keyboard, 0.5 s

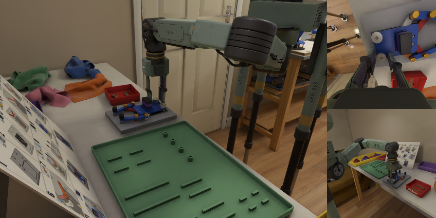R -25 383 852, 0 100 1, -94 1 -33, 33. Camera 436, 0 45 89, 100 -1 0

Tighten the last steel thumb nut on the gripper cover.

> d1 r1 s1 q60
